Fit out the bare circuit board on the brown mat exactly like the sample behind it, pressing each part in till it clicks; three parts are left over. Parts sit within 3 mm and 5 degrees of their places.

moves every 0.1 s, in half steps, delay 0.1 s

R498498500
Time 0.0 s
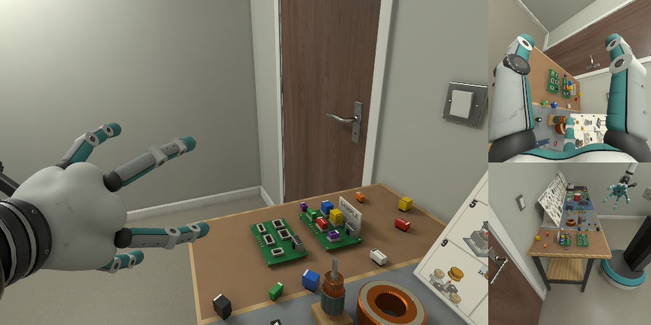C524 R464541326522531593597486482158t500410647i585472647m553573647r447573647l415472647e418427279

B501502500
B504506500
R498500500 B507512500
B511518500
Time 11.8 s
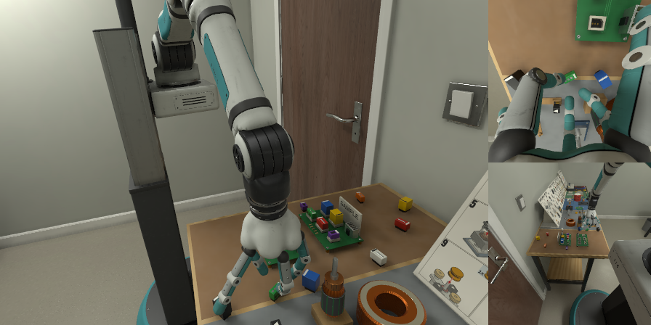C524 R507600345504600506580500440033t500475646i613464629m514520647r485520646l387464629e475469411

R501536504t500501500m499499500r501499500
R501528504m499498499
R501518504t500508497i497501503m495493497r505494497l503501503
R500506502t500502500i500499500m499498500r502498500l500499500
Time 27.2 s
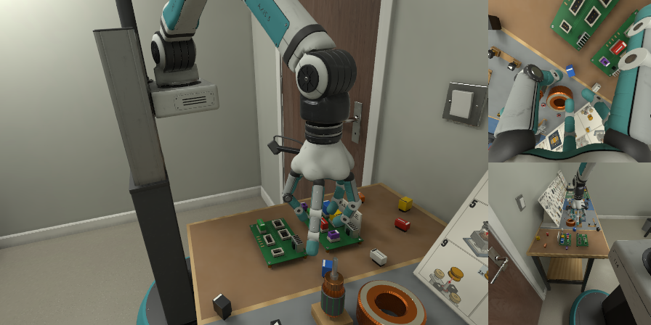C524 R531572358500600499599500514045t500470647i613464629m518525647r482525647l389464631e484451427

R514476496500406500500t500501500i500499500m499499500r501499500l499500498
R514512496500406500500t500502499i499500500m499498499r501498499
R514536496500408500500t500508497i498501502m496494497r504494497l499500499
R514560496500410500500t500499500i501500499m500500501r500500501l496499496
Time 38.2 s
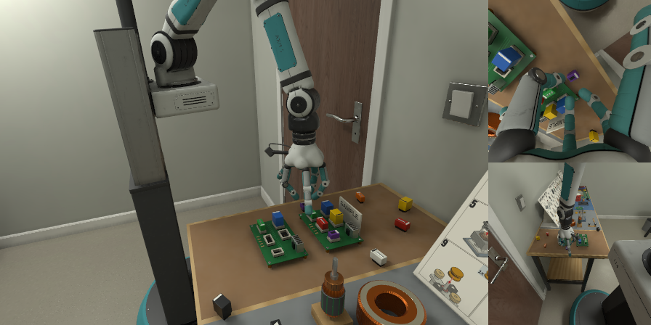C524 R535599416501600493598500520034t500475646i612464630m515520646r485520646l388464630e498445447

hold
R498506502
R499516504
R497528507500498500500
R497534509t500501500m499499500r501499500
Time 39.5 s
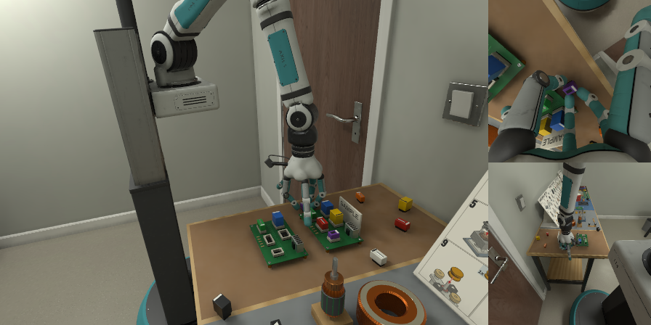C524 R534609417501600493598500521024t500480647i611464631m512516647r488516647l390464632e502452444

Rt500505500m497496500r503496500
Rt500505500m497496500r503496500
R498496500t500503499m499498499r502498499
R493482497500504500500t500514491i501500499m493489492r508489492l500500499
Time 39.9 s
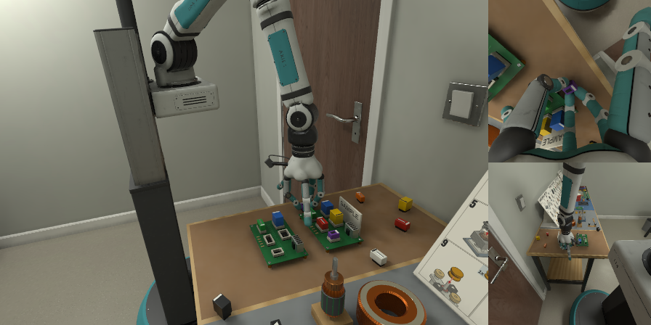C524 R534608417501600493598500521016t500485647i610464632m509513647r491513648l390464632e502452444

R490464489500510500500t500524482i498500502m487481484r513481484l502501502
R481442470500528500500t500529477i495501504m484478481r515477480l505501504
R472434450500548500500t500528479i494502505m486479483r514478482l505501504
R461452429500568500500i494502505l506502504
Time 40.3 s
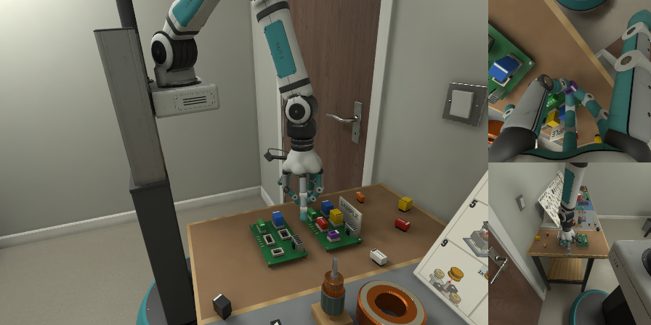C524 R533601414501600493599500511011t500487645i608465634m507512645r493512646l393465635e498447445

R453478414500582500500i494502504l505502504
R452494406500588500500i496501503m487478483l505502503
R452498406500588500500r513477482l505502503
R450498406498588500500i497501502l503501502
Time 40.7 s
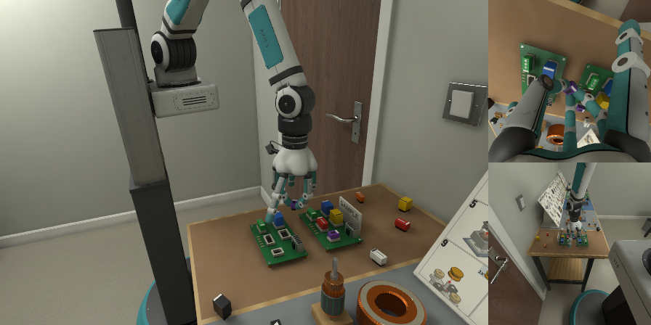C524 R523595396497600494589500455011t500487645i600467639m507512645r493512646l399467639e489445438

R450498408498586502500i499500501r512477482l505501503
R458498419498576502500
R466500436498562500500i499500500l503501501
R478510461498540500500
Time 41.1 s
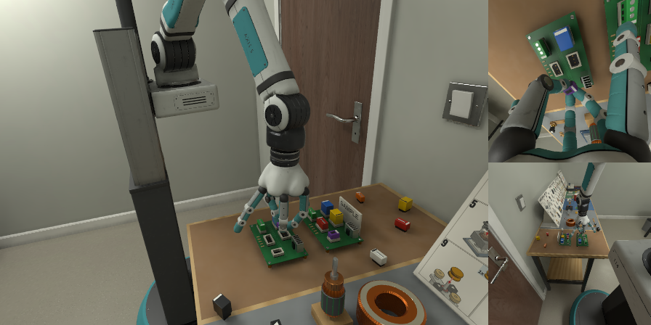C524 R513595376493600497545501411011t500487645i599468640m507512645r493512646l405469643e484450428

R487520482500520500500m488478483l502501501
R495528495500508500500i496501502l504501502
R500530498i495502503
R500522502
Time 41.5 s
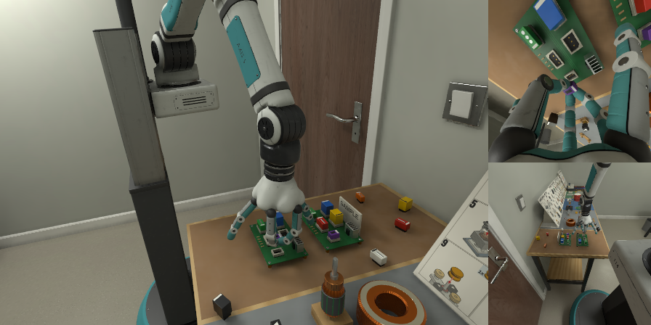C524 R510599370493600499526501403011t500487645i597468641m507512645r493512645l408470644e482455423

Ri496502502r511477482
hold
hold
Ri498501501m489477483
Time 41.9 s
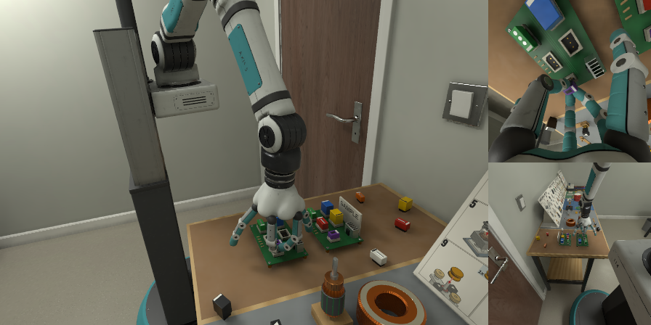C524 R510602370493600498526500403011t500487645i591471645m507512645r493512645l410471645e483457422

hold
R498504502
R499508504500500502500
R499508504
R501506504t500527479r510476483
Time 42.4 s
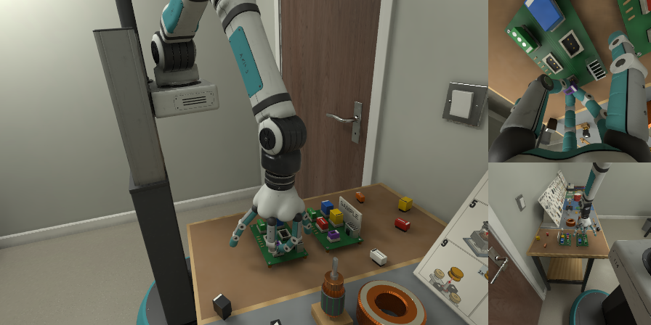C524 R510603371492600499526501403011t500487645i590471645m507511645r493512645l410471645e484458422

R498506502
R498508502
R498510502
R498514502
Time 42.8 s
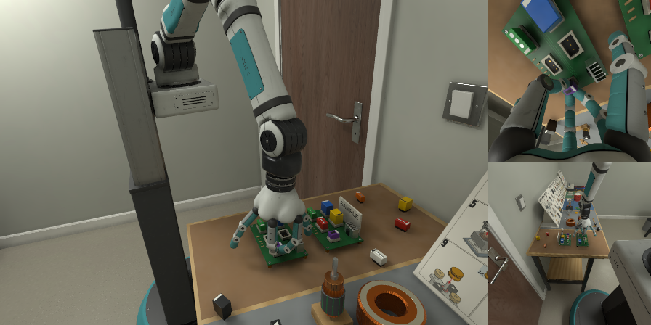C524 R510604371492600499526501403011t500487645i589471645m507511645r493511645l410471645e484459422

R498516502m490477484
R498516502
R498514502
hold
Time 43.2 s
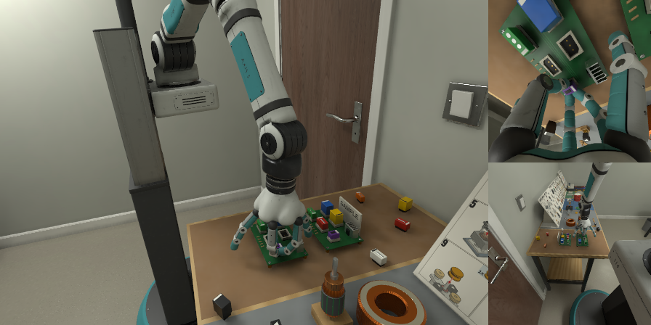C524 R511605370492600498526500403010t500486646i589471645m507510645r493510645l410471645e484460421

R497508505m492478485r509477484
R497502505
R496498503
R496496503
hold
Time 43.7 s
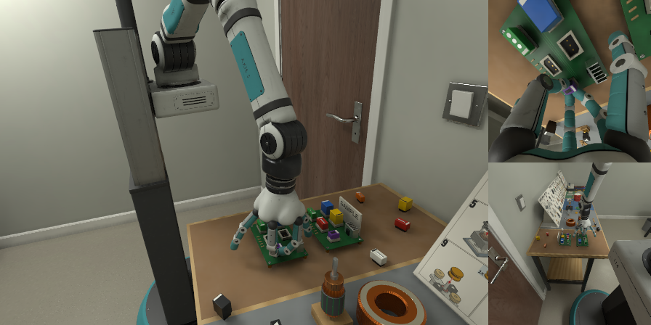C524 R510605370492600499526501403010t500486646i589471645m507511645r493511645l410471645e484459421

R498496502
hold
Rt500529478r509476483
Rt500523485m492484489r507482488
Rt500508496m498494497r502493497
R496498503t500499500m501500500r499500500
hold
Rt500500499m500500499r499500499
R498500502t500500499m500500499r499500499
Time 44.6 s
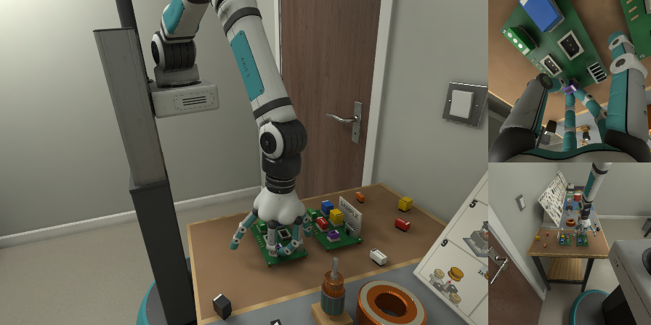C524 R510605371492600499526501403015t500484646i589471645m508513646r492513646l410471645e484459421

Rt500498499m502502499r498502499
Rt500497500r497502500
R500496502500502500500
R505482503t500499500
R513462506500506500500t500499500i503499499m501502500r498502500l497499499
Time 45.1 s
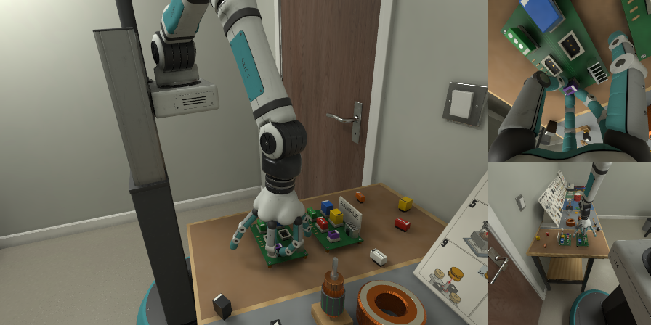C524 R510605371492600499525501403020t500481646i589471645m510515645r490515645l410471645e484459421

R534442511500518498500t500494500i513496492m504505501r496505500l487496493
R561434515500530498500t500494501i516494490r496505501l487496492
R586452522500542498500i516495489m504504502l489497493
R605478529499550496500i512496491
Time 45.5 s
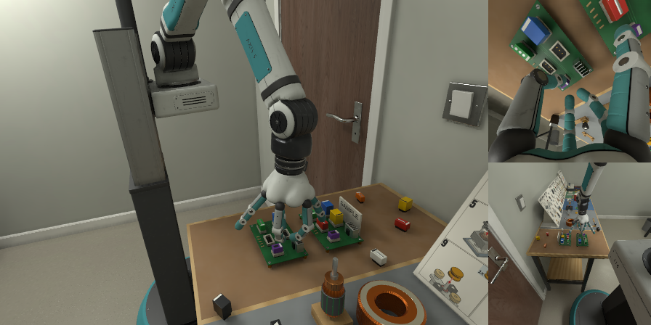C524 R518594373493600499513500401030t500477646i600468640m513518645r487518646l399467639e485453426

R612494532501554496500t500499500i507498494l489496490
R614496530499556496500i504498496l491497492
R612498530499556496500i502499498l492497493
R612498530497556496500i503499497
